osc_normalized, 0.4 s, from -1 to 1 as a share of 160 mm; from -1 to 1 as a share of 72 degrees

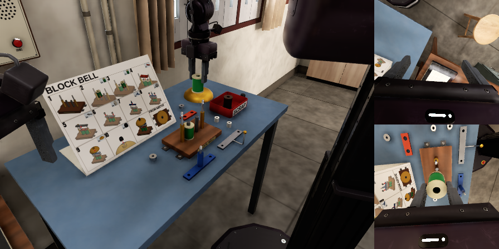R 369 -167 1067, 0 0 -100, -92 40 0, 40. L 450 442 1157, 0 0 -100, 0 100 0, 110. Base. Camera 180 572 1382, 25 -79 -56, -96 -29 0

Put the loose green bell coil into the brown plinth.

[-0.008, 0.026, -0.457, 0.000, 0.000, 0.000, 0.44, 0.004, -0.004, 0.000, 0.000, 0.000, 0.000, -1.00, 0.000, 0.000, 0.000]
